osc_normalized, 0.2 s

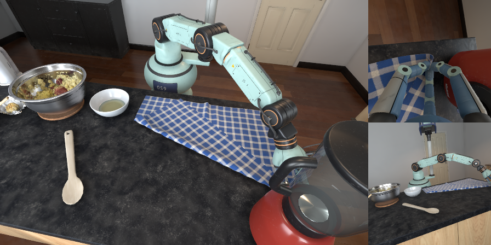R 640 566 27, 49 43 -76, 77 -61 15, 2, tips 0 -7 146, 4 6 146, -11 6 145. Camera 944 243 570, -69 -9 -72, -17 99 3

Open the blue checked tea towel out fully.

[0.001, 0.000, -0.006, 0.000, 0.000, 0.000, 0.61, 0.000, 0.000, 0.000, 0.000, 0.000, 0.000, 0.000, 0.000, 0.000]
